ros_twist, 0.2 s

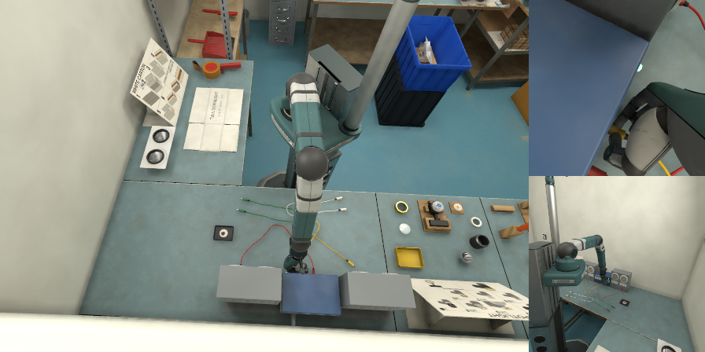R 327 489 37, -31 60 -74, 61 -47 -64, 1, tips 16 34 106, 18 56 108, 7 45 62. Base. Camera 563 559 1267, -25 -40 -88, -85 52 1

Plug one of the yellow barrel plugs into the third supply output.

twist: {linear: {x: 0.000, y: 0.000, z: 0.000}, angular: {x: 0.00, y: 0.00, z: 0.00}}
gripper: {position: 0.006}
thumb: {thumb_x: -0.004, thumb_y: -0.026, thumb_z: 0.006}
index: {index_x: -0.002, index_y: 0.026, index_z: 0.001}
middle: {middle_x: 0.000, middle_y: 0.000, middle_z: 0.000}
cmd_vel: {linear: {x: 0.000, y: 0.000}, angular: {z: 0.00}}
